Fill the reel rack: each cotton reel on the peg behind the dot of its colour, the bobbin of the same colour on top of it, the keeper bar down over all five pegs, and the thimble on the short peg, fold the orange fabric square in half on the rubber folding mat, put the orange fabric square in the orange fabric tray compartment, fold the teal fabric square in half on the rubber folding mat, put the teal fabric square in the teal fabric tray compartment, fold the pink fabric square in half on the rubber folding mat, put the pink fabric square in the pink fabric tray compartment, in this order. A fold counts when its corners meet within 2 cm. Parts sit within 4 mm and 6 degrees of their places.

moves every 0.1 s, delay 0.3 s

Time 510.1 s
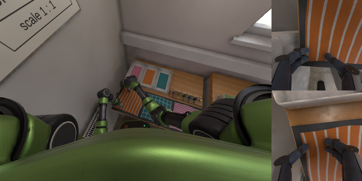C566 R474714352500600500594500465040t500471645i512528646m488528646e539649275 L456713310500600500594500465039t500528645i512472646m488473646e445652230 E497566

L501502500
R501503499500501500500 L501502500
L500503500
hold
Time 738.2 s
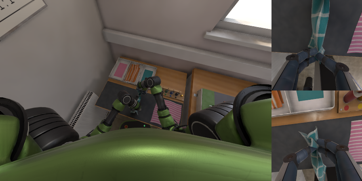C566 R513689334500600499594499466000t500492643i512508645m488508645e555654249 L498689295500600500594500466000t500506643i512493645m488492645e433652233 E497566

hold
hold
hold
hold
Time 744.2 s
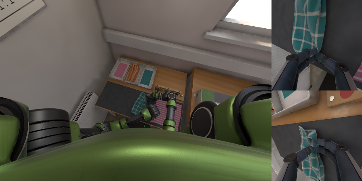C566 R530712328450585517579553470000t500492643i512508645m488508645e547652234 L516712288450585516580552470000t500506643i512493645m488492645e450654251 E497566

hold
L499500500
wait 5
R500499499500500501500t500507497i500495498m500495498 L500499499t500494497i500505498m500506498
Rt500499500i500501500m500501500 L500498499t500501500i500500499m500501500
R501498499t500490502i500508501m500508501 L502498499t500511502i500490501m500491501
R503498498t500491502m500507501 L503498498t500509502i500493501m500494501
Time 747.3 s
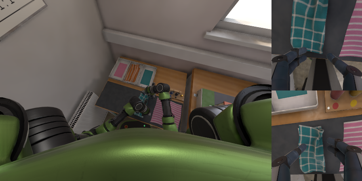C566 R528698328495600502594506466053t500465646i512534647m488534647e556652236 L514699289495600501594506466052t500535646i512466647m488466647e434653240 E497566

L497500500t500502500i500498500m500498500
L494501501501500501500t500504500i500496500m500496500
L488503503501500502500t500508500i500492500m500492500
L484504505502500503500t500503500i500497500m500496500
L481505506502500504500t500510500i500490500m500490500
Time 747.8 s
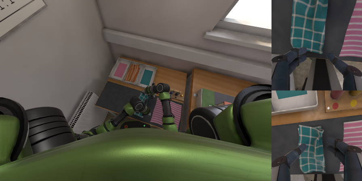C566 R528698328495600502594506466053t500465646i512534647m488534647e555652236 L513699289494600501594506466053t500536646i512465647m488465647e434653240 E497566

L479505506502500506500t500504500i500496500m500496500
L479505506502500506500t500511500i500489500m500489500
R500499500 L479505507502500506500t500504500i500496500m500496500
L479505507502500506500t500511500i500489500m500489500
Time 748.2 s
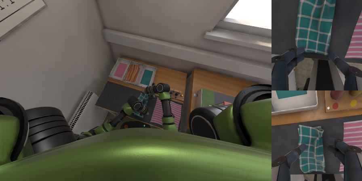C566 R528699328495600502594506466053t500465646i512534647m488534647e555652236 L508700291490599503593510466070t500544646i512457647m488457647e432653238 E497566

L479505506502500505500t500504500i500495500m500495500
L480508505501500504500t500511500i500488500m500489500
L482511504t500514500i500486500m500486500
L488515503m500488499
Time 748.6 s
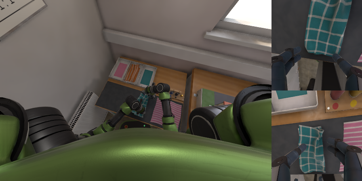C566 R528698329495600502594506466053t500465646i512534647m488534647e555652236 L500702294483598506592518466088t500553646i512448647m488448647e432653236 E497566

L494517502t500507499m500493499
L498516501501500500500
L500512500
L500507499
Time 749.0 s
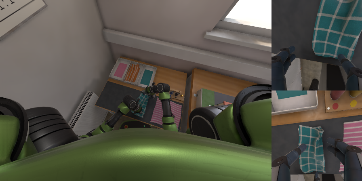C566 R528698329495600502594506466053t500465646i512534647m488534647e555652236 L494706295481598506592520466114t500566646i512435647m488435647e431652234 E497566

hold
hold
hold
L500501499
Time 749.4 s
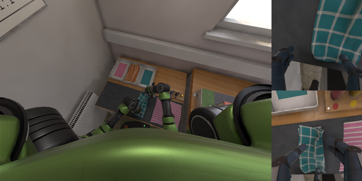C566 R528698329495600502594506466053t500465646i512534647m488534647e555652236 L494710296481598507592520466118t500568645i512433647m488433647e431652234 E497566

L500502499
hold
hold
hold
hold
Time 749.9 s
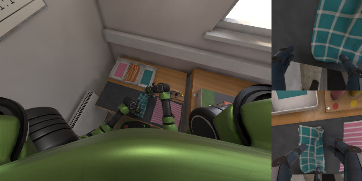C566 R528698329495600502594506466053t500465646i512534647m488534647e555652236 L494711295481598507592520466118t500568645i512433647m488433647e431652234 E497566

hold
L500501500
hold
L500501499
L500501499
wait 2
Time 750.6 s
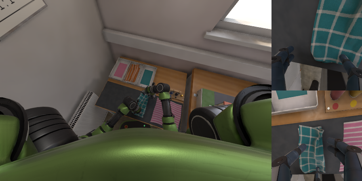C566 R528698329495600502594506466053t500465646i512534647m488534647e555652236 L494712296481598507592520466118t500568645i512433647m488433647e431652234 E497566

L499501499
hold
L500501499
L502500499
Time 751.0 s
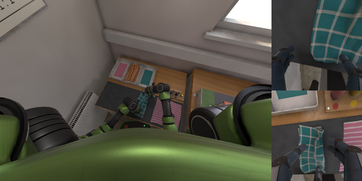C566 R528698329495600502594506466053t500465646i512534647m488534647e555652236 L494712296481598507592520466118t500568645i512433647m488433647e431652234 E497566

L504500498
L505501497
L506501497
L506500497t500501500
L506500497t500502500
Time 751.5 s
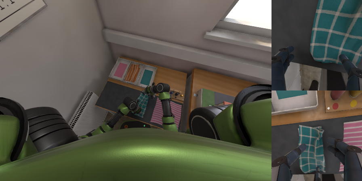C566 R528698329495600502594506466053t500465646i512534647m488534647e555652236 L495712295481598507592520466118t500568645i512433647m488433647e431652234 E497566

L506500497
L506501497
L506500497t500502500
L506500497
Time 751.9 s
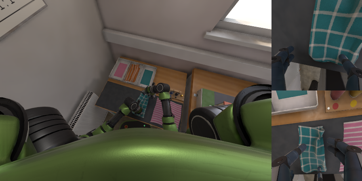C566 R528698329495600502594506466053t500465646i512534647m488534647e555652236 L497712294481598507592520466117t500567646i512433647m488433647e431652235 E497566

L506500497
L506501497t500502499
L506501497
L506500497t500503499
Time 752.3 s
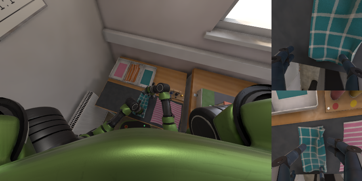C566 R528698329495600502594506466053t500465646i512534647m488534647e555652236 L499712294481598507592520466118t500568646i512433647m488433647e431653236 E497566

L506500497
L506500497
hold
hold
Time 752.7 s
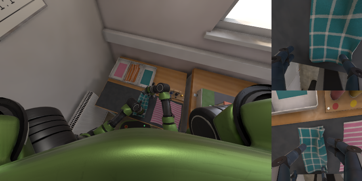C566 R528698329495600502594506466053t500465646i512534647m488534647e555653236 L501712293481598507592520466119t500569646i512433647m488433647e432653237 E497566

Lt500501499
Lt500500499
hold
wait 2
L500496499
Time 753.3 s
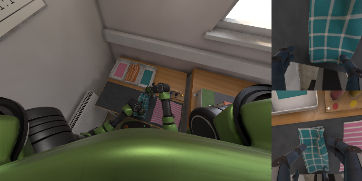C566 R528698329495600502594506466053t500465646i512534647m488534647e555652236 L502712292481598507592520466119t500569645i512433647m488433647e432653238 E497566

L500492500t500500501
L501486499
L503482499t500494501i500503500m500504500
L508481497499500499500t500495500m500505500
L513484496499500497500t500492500i500507500m500508500
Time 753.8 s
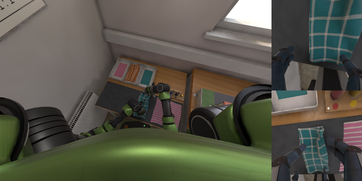C566 R528698329495600502594506466053t500465646i512534647m488534647e555652236 L502710292481598507592520466119t500570645i512433647m488433647e432653238 E497566

L517489495498500494500t500489500i500510500m500511500
L519494494497500493500t500488500i500510499m500508500
L521496494497500492500t500489500i500510500m500512500
L521497493497500491500t500489500i500511500m500512500
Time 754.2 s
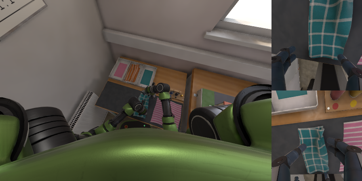C566 R528698329495600502594506466053t500465646i512534647m488534647e555652236 L505704292483598506592518466105t500562646i512439647m488440647e433653239 E497566

L521497493497500491500t500489500i500512500m500512500
L520497493497500492500t500489500i500511500m500512500
L517498494t500490500i500511500m500510500
L513498495499500497500t500497500i500503500m500503500
